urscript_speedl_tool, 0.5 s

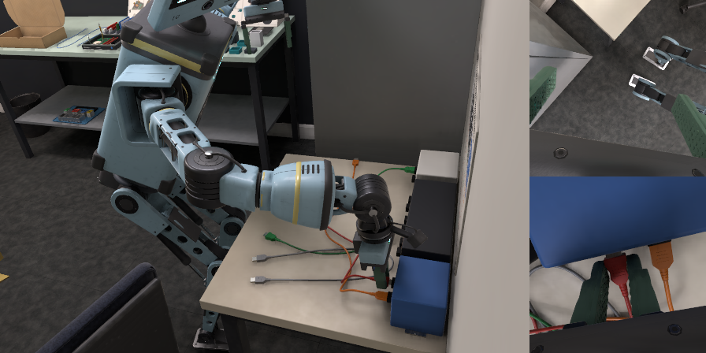R 160 770 709, 12 99 -4, -37 1 -93, 19. L -43 496 1394, 6 94 -32, -99 0 -17, 110. Base. Camera 819, -6 56 82, 99 11 0

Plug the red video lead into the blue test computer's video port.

speedl(in_tool([0.012, -0.003, 0.005, -0.01, 0.03, 0.03]), a=5) # right
rq_move(255) # right
speedl(in_tool([0.000, 0.000, 0.000, 0.00, 0.00, 0.00]), a=5) # left
rq_move(0) # left
set_base([0.000, 0.000, 0.000])
